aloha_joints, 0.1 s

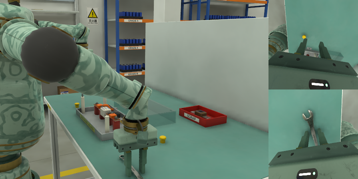R joints 82 91 -102 122 95 -76 -30, 330 -428 13, 0 0 -100, -100 6 0, 30. L joints 121 71 -112 123 127 -103 -7, 407 323 171, 0 0 -100, 100 0 0, 42. Torso joints 285. Base. Camera 25 -1007 392, 45 87 -22, 89 -46 0
[2.119, 1.234, -1.955, 2.147, 2.223, -1.794, -0.131, 0.38, 1.434, 1.582, -1.785, 2.128, 1.659, -1.333, -0.529, 0.28, 0.285, 0.000, 0.000, 0.000]

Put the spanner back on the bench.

[2.119, 1.234, -1.955, 2.147, 2.223, -1.794, -0.131, 0.38, 1.434, 1.581, -1.784, 2.129, 1.657, -1.336, -0.526, 0.29, 0.285, 0.000, 0.000, 0.000]
